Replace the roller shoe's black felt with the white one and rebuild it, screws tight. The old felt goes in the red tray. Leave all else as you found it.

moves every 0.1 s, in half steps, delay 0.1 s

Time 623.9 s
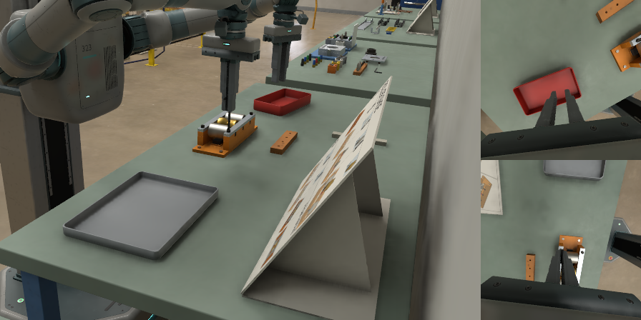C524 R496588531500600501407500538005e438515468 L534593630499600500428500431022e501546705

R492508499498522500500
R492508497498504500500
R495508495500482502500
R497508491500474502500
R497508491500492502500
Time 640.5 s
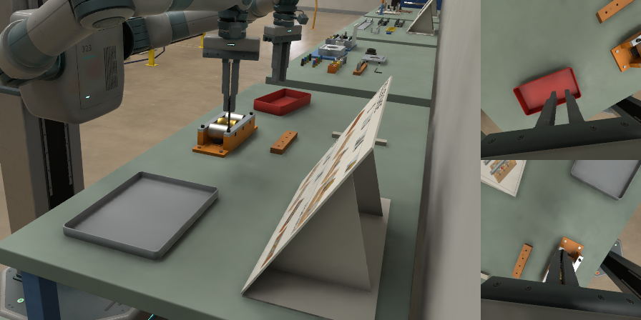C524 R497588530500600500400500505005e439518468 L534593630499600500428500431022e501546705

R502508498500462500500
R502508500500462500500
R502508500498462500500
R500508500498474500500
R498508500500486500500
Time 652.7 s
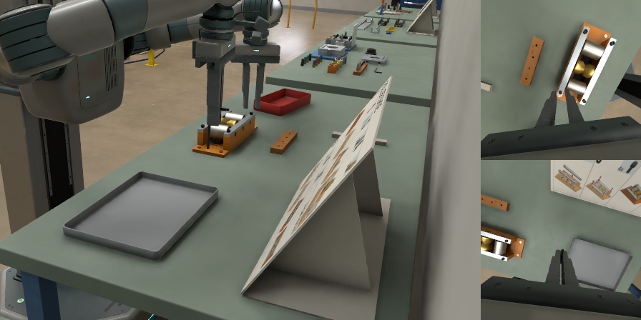C524 R490581478499600502472501404005e414534442 L511598571500600501401500485022e518542655

R516496359496548499500e485506492
R514498359496546499500e495506495
R515496365496544499500 L500498502
R514496375498540500500
R511496403496532499500
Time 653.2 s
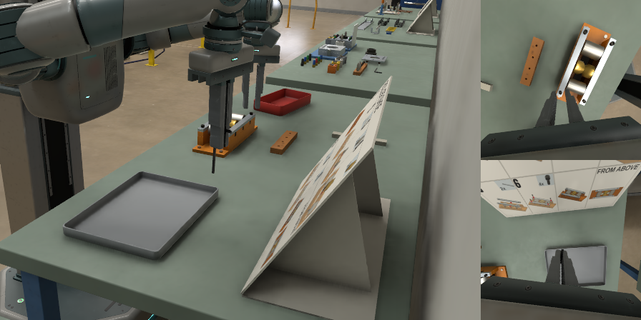C524 R494581446499600502440501420005e412535441 L511598571500600500401500485022e518542655

R507498432496522499500
R505496466496512499500
hold
hold
hold
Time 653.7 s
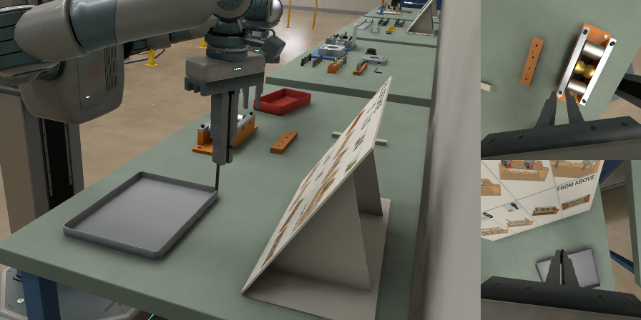C524 R496581434500600500429500429005e414535442 L511598571500600500401500485022e518542655

hold
hold
hold
R499498504 L499498504
R501496506
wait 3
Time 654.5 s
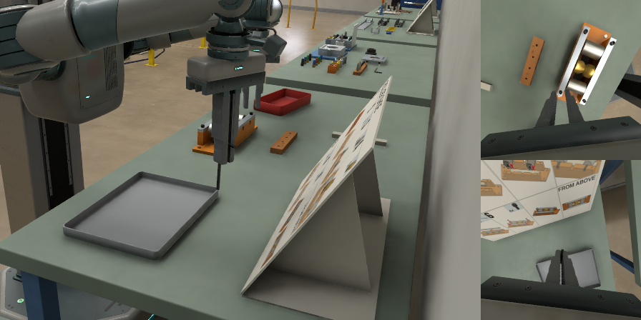C524 R496580435500600500430500429005e414535442 L511598571500600500401500485022e518542655

L499504504500502500500
L499510504500504500500
L500518502498506500500
L500520502
L500516502
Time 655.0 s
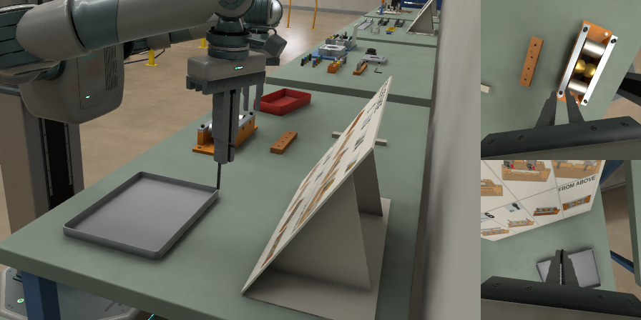C524 R496580435500600500430500429005e414535442 L512601572500600500401500488022e518544656

R497498504 L500510502
L500506502
hold
hold
L498500502500502500478
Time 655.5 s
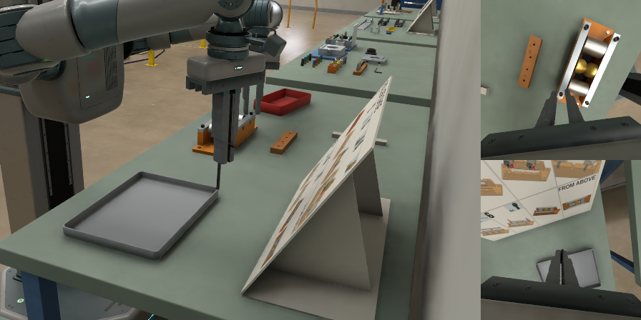C524 R496581435500600500430500429005e414535442 L512602572500600500401500488022e518545656

hold
L500498502500500500500
hold
hold
hold
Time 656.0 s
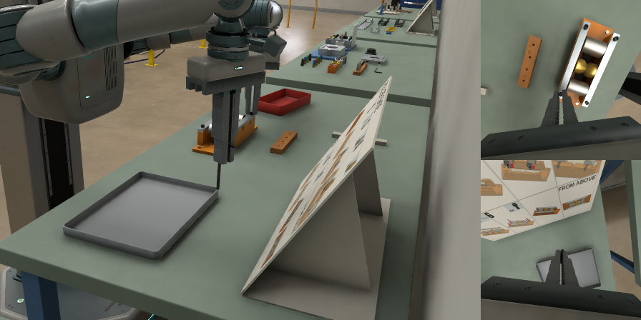C524 R496581435500600500430500429005e414535442 L512602572500600500401500489009e518545656

L500498502500452500500
L500498502500404500500e496482497
L500498502500370500500
L500498502500362500500
L500498502500360500500
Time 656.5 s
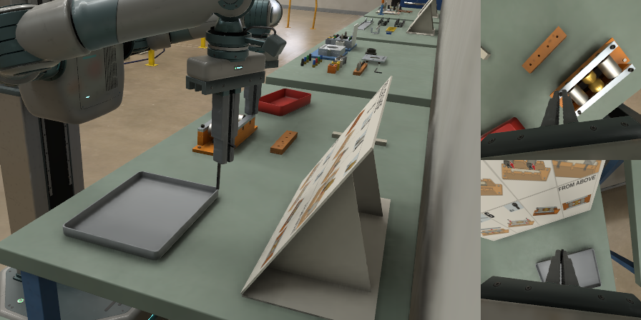C524 R496581435500600500430500429005e414535442 L512602572500600500430500429009e518542656

L500498502500360500500e496480501
L502498502500360500500
L502498502500360500500e493474503
L502498502500360498500
L501498504500360498500
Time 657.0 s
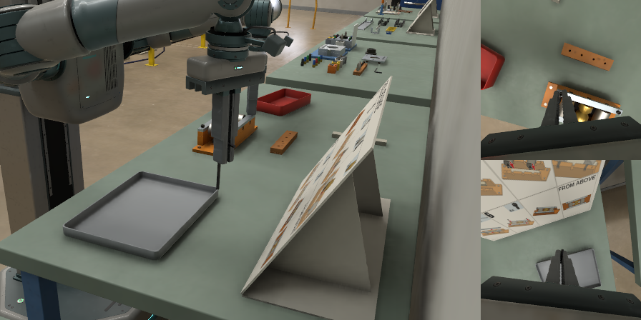C524 R496581435500600500430500429005e414535442 L512602571499600500531500405008e516537656

L499498504500360498500e492472499
L499498504500360500500
L499498504500360500500
L499498504500360500500e490470496
L499498504500360500500
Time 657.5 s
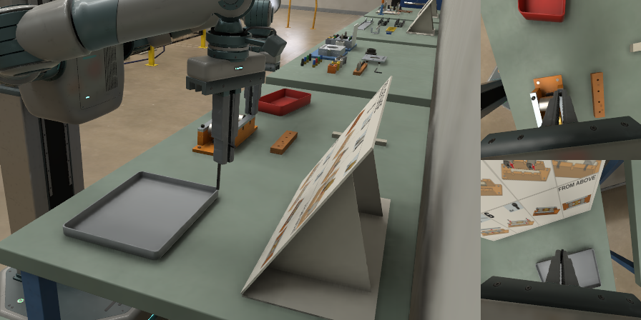C524 R496581435500600500430500429005e414535442 L512602571500600500596500474008e515532657

L499498504500360500500
L499498504500360500500e489468494
L499498504502360500500
L499498504502360500500
L499498504502362500500e485466490
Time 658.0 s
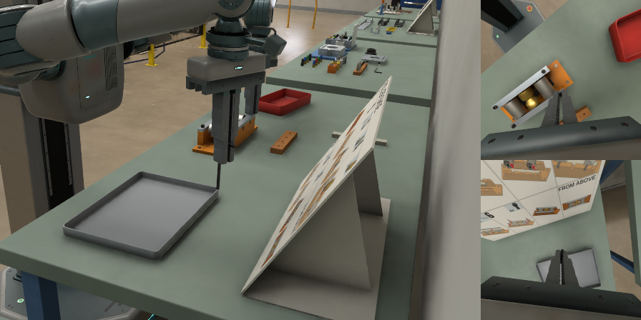C524 R496581435500600500430500429005e414535442 L512602571499600499559501581008e512523656

L499498504500362500500
L499498504500362498500
L499498504502360500500e482460485
L499498504502360500500
L499498504502360500500
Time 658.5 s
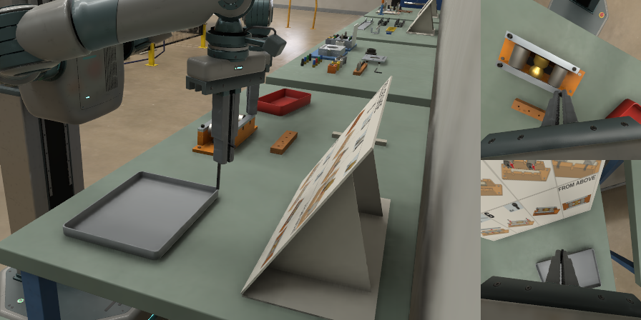C524 R496580435500600500430500429005e414535442 L512602571500600499456500590008e508514655

L499498504502368500500
L499498504500410500500
L499498504500464500510
L499498504500536498508
L500498502500592498500
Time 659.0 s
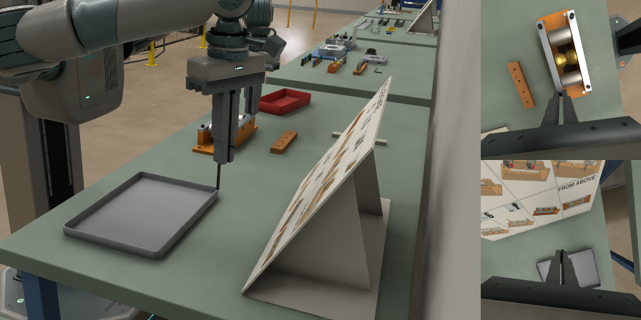C524 R496581435500600500430500429005e414535442 L512602572500600500416500555016e505510654

L498500502500626500500e522540503
L498500502500638500500
L498498502500640500500
L500498502500640500500
L500498502500638500500e518540503
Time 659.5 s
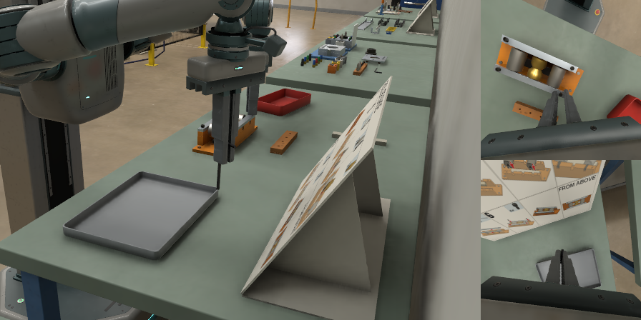C524 R496581435500600500430500429005e414535442 L512602572500600500505500600016e510519655

L500500502498638500500
L498500502498640500500
L497500504500640500500e515536504
L500498502500640498500
L500498502500638500500
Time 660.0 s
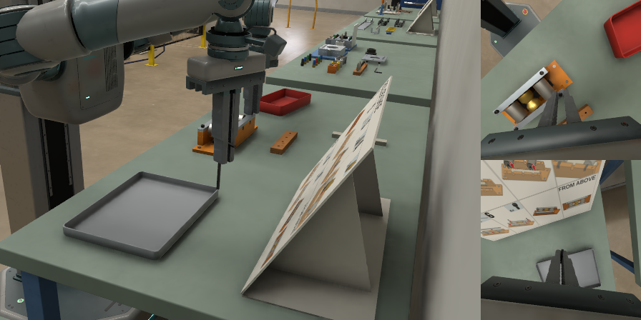C524 R496580435500600500430500429005e414535442 L512602572500600500586500552016e513525657

L498500502500638500500e512534500
L498500502500638500500
L498500502500640500500
L500498502500640500500e509528495
L500500502500640500500
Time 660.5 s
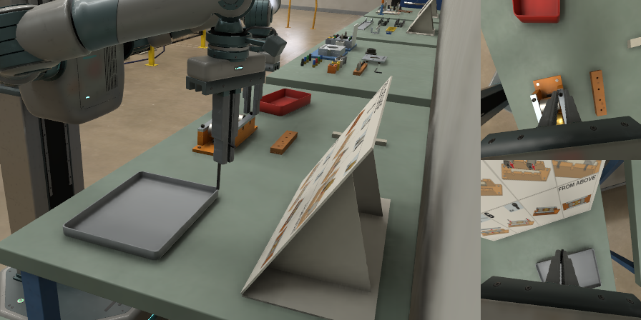C524 R496581435500600500430500429005e414535442 L512602571500600500585500448016e515532657

L500498502500638500500
L497500504500638500500e509530497
L500498502500638500500
L498498502500640500500
L498498502500640500500e507526497
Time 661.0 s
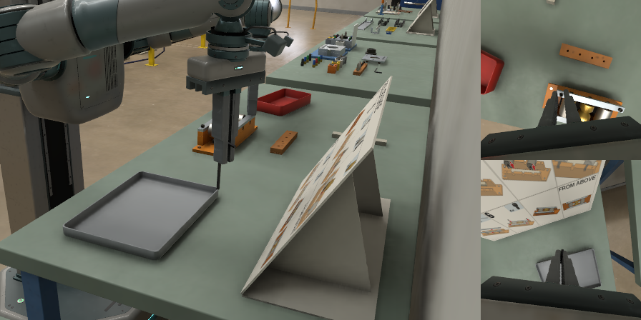C524 R496581435500600500430500429005e414535442 L512602572500600500482500402016e517540656

L498500502500640500500
L500500502500638500500
L500498502500638500500e505522497
L500498502500630500500
L497498504500592498500
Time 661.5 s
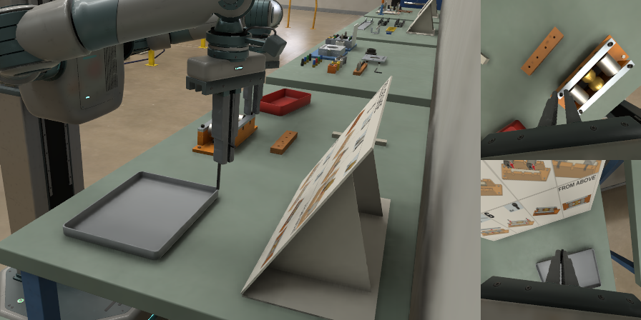C524 R496581435500600500430500429005e414535442 L512602571500600500405500469016e518544656

hold
hold
L500498502
hold
L500498502498492500484
L498498502498452500500
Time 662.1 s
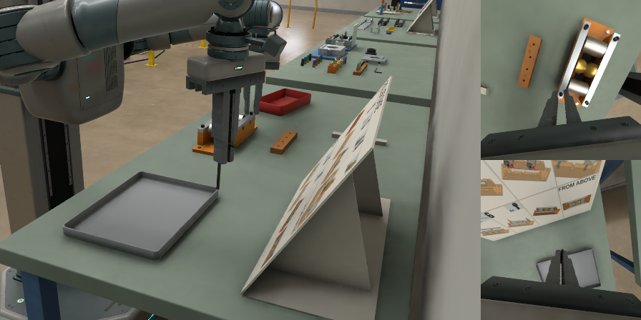C524 R496581435500600500430500429005e414535442 L512602572500600500401500488016e518545656

L500498502500406500500e498486502
L500498502500374500500
L500498502500364500500
L500498502500360500500e496478501
L500498502500360500500
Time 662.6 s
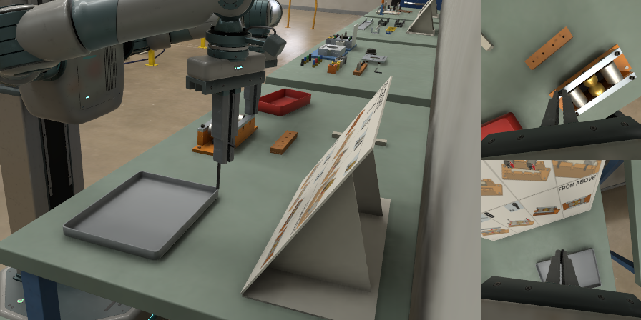C524 R496581435500600500430500429005e414535442 L512602572500600500439500421009e517541656

L500498502500360500500
L502498502500362500500e494476501
L502498502500362500500
L501498504500360500500
L501498504500360498500e494476501
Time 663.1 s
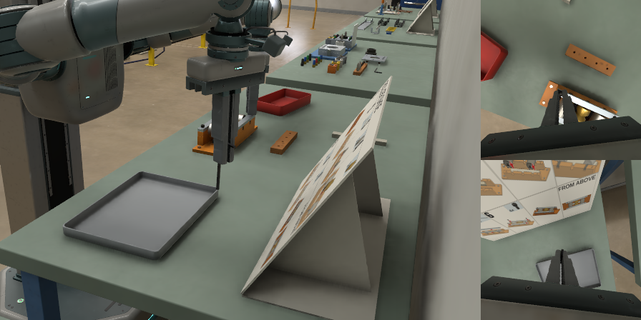C524 R496581435500600500430500429005e414535442 L511602571499600500532500405009e516537656

L501498504500360498500
L499498504500362498500e490468498
L499498504500362500500
L499498504500362500500
L499498504500360500500e490470496
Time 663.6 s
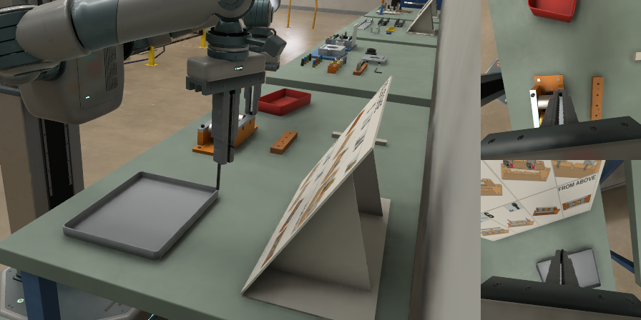C524 R496581435500600500430500429005e414535442 L512602571500600499600500495009e514529657

L499498504500360500500
L499498504502360500500
L499498504502362500500e487464492
L499498504502362500500
L499498504500362500500
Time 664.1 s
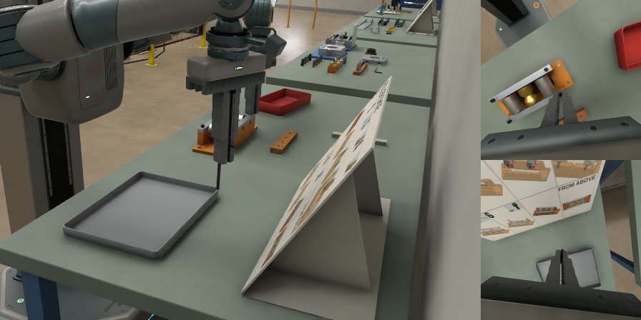C524 R496581435500600500430500429005e414535442 L512602571500600500550501587009e511521656

L499498504500360500500
L497498504500360500500e482460487
L497498504502360500500
L497498504502362500500
L498496502502370500500
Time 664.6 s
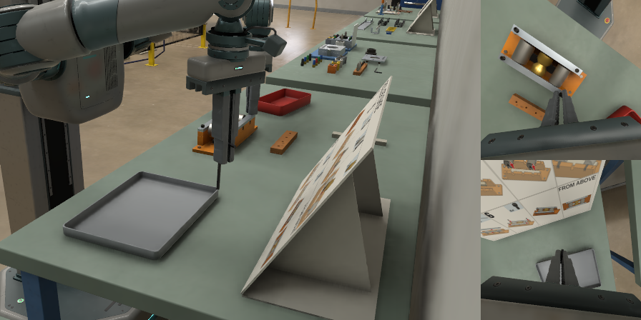C524 R496581435500600500430500429005e414535442 L512602571500600499446501584009e507512654

L500496502500410500500
L500498502500462500510
L500498502500536500507
L500498502500592500500e515528504
L499498504500626500500
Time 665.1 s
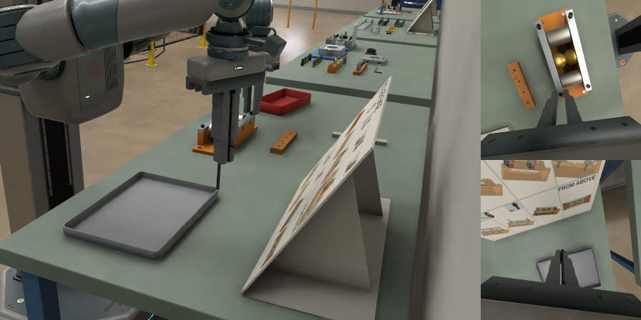C524 R496581435500600500430500429005e414535442 L512602571500600500421500561016e507511654

L499498504500638500500
L498498502500640500500
L498500502500640500500
L498500502498638500500e515538504
L500498502498638500500
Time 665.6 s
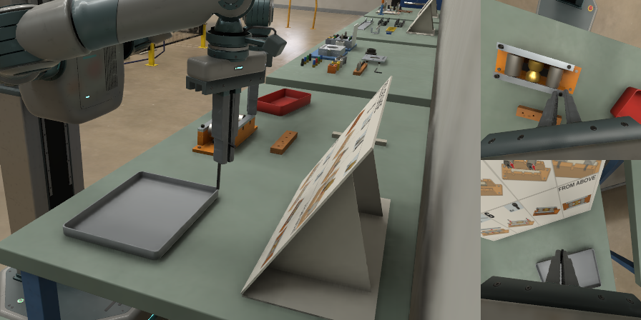C524 R496581435500600500430500429005e414535442 L512602572500600500505500600016e510519655

L500498502498638500500
L498498502500640500500
L500500502500640498500e514534498
L498500502500640500500
L498500502500638500500
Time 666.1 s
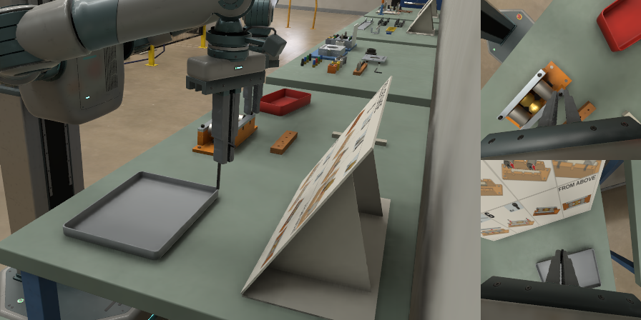C524 R496580435500600500430500429005e414535442 L512602571500600500595500532016e514528656

L498498502500638500500e510532500
L500498502498638500500
L499498504500640500500
L497498504500640500500e509528497
L498498502500640500500
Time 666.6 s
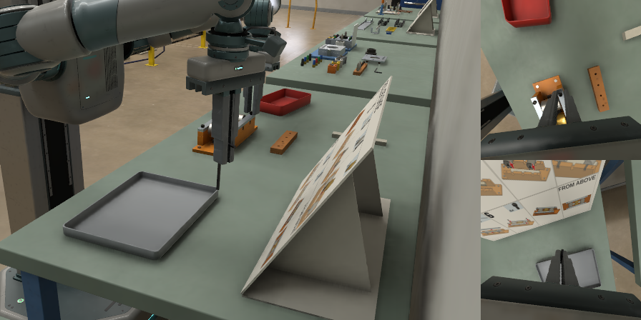C524 R496581435500600500430500429005e414535442 L512602572500600500572500430016e516535657

L500500502500638500500
L500500502500638500500e507524495
L500500502500638500500
L498498502500640498500
L498498502500640498500
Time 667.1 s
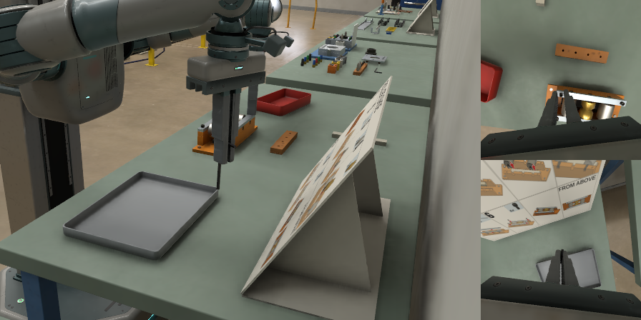C524 R496581435500600500430500429005e414535442 L512602572500600500472500404016e517540656

L498498502500640500500e505522493
L500498502500638500500
L500498502500630500500
L497498504500590500500
L498500502500546500500
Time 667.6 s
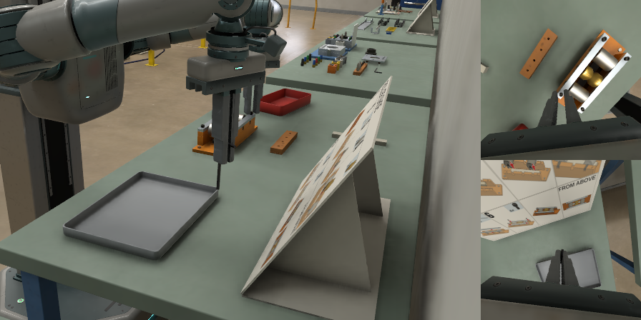C524 R496581435500600500430500429005e414535442 L512602571500600500405500469016e518544656

hold
hold
hold
L499498504500452500484
L499498504500406500500e497486504
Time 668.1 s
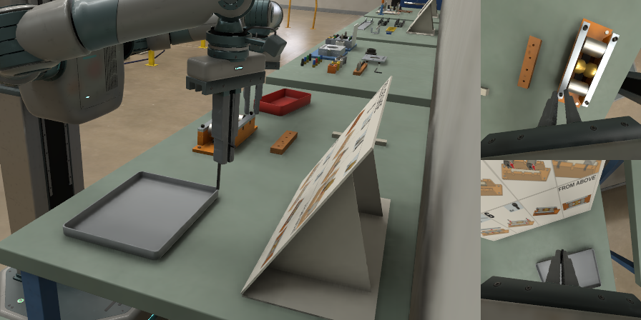C524 R496581435500600500430500429005e414535442 L512602571500600500401500489016e518546656

L500498502500372500500
L500498502500364500500
L500498502500362500500e494474499
L500496502500362500500
L500496502500360500500
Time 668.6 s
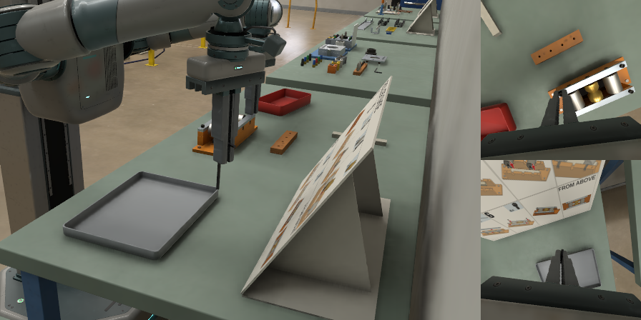C524 R496581435500600500430500429005e414535442 L512602571500600500446500416009e518542656

L499496504500360500500
L499496504500360500500e494476499
L499496504500360500500
L500496502500360500500
L500496502500362500500e492472497
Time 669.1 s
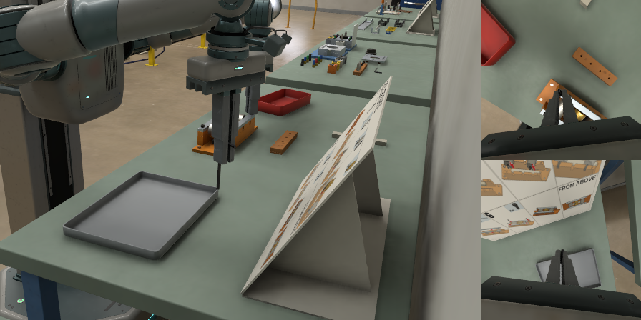C524 R496581435500600500430500429005e414535442 L512602571500600500559500419009e516535657

L500496502500362500500
L500496502500360500500
L500496502500360500500e490470496
L499496504500360500500
L499496504500362500500
